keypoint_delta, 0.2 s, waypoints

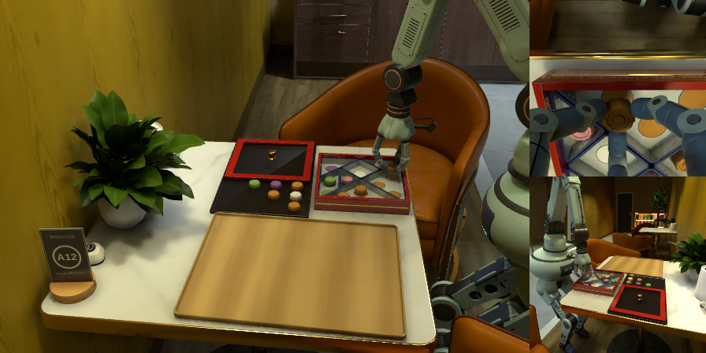R 331 734 1311, 0 100 0, -61 0 -79, 25, tips 0 -20 147, 19 11 146, -18 10 146. Base. Camera 1538, -1 50 86, 100 2 0

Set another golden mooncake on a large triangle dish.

R500504501491499488509499512t500506498i494496497m506496497 B501500500
